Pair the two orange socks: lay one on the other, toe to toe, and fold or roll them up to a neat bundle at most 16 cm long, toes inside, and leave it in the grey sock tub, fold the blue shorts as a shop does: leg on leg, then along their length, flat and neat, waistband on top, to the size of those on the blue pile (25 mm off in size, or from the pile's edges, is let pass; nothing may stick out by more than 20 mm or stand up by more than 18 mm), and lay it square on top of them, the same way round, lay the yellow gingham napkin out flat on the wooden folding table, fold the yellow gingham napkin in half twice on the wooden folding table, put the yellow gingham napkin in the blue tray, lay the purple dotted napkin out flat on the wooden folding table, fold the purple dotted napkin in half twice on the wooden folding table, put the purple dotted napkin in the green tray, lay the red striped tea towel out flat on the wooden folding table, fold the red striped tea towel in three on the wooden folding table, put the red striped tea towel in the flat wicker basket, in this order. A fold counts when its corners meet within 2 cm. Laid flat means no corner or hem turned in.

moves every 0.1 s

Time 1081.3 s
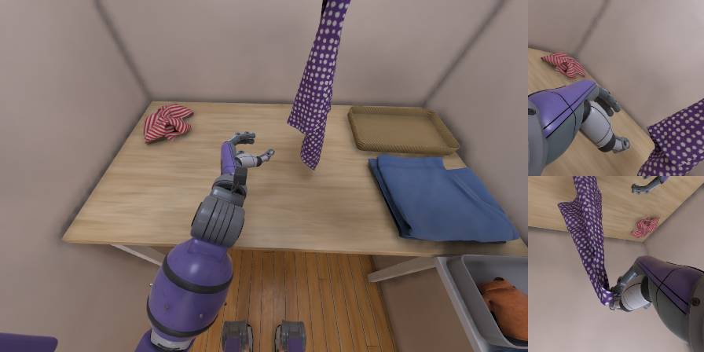C554 R525502351517486598438576521000t512541625i524548625m505552626r490543555e598508285 L498581331568528568571500430050t515486625i523421625m506420625r490460566e453605221 E500554

R500500500500500500500
R501500500
hold
hold
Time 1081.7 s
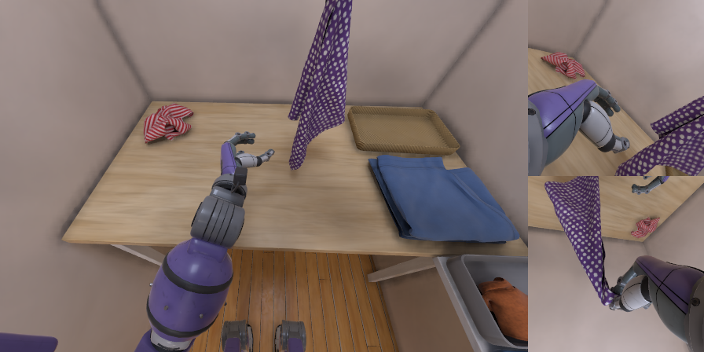C554 R526502351517486598438576521000t512541625i524548625m505552626r490543555e598508285 L498581331568528568571500429050t515486625i523421625m506420625r490460566e453605221 E500554

hold
hold
hold
hold
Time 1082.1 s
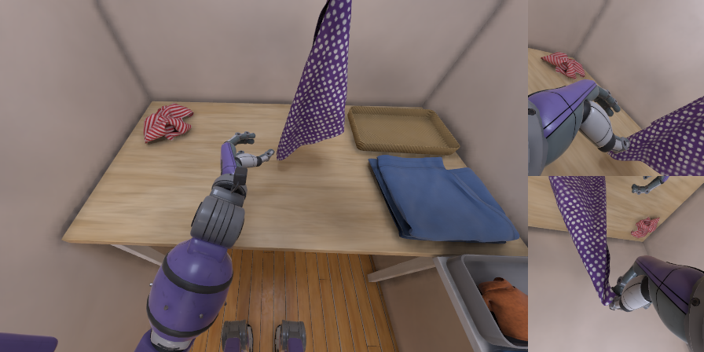C554 R526502351517486598438576521000t512541625i524548625m505552626r490543556e598508285 L498581331568528568571500429050t515486625i523421625m506420625r490460566e453605221 E500554

hold
hold
hold
hold
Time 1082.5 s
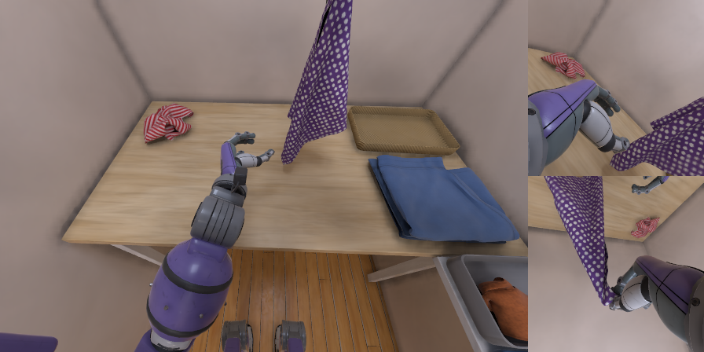C554 R526502351517486598438576521000t512541625i524548625m505552626r490543555e598508285 L498581331568528568571500429050t515486625i523421625m506420625r490460566e453605221 E500554

hold
hold
hold
hold
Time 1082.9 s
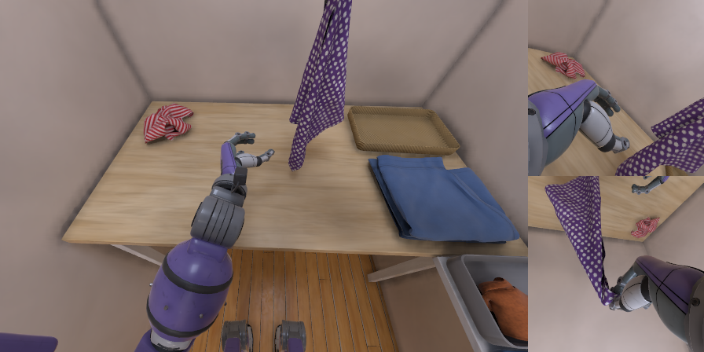C554 R526502351517486598438576521000t512541625i524548625m505552626r490543555e598508285 L498581331568528568571500429050t515486625i523421625m506420625r490460566e453605221 E500554

hold
hold
hold
hold
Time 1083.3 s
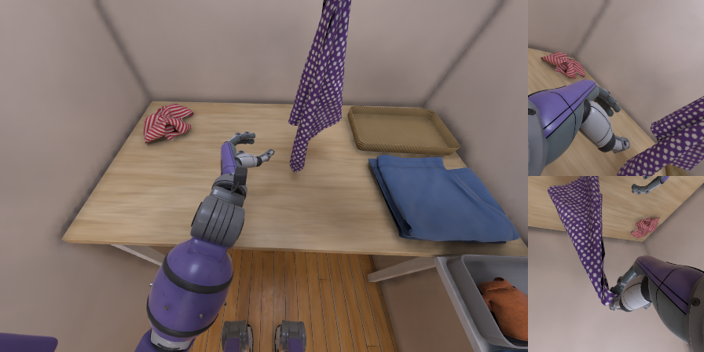C554 R526502351517486598438576521000t512541625i524548625m505552626r490543555e598508285 L498581331568528568571500429050t515486625i523421625m506420625r490460566e453605221 E500554

hold
hold
hold
hold
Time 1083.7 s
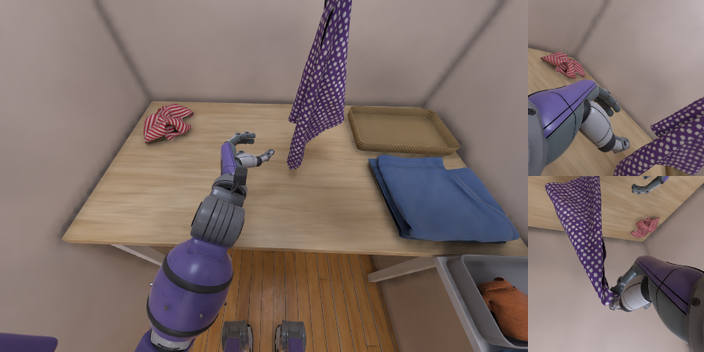C554 R526502351517486598438576521000t512541625i524548625m505552626r490543556e598508285 L498581331568528568571500429050t515486625i523421625m506420625r490460566e453605221 E500554

hold
hold
hold
hold
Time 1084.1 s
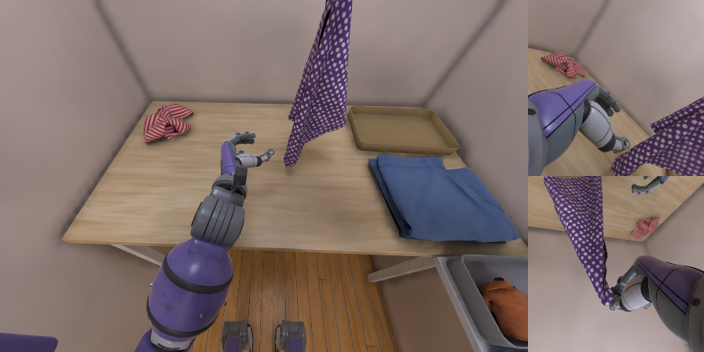C554 R526502351517486598438576521000t512541625i524548625m505552626r490543555e598508285 L498581331568528568571500429050t515486625i523421625m506420625r490460566e453605221 E500554

hold
hold
hold
hold
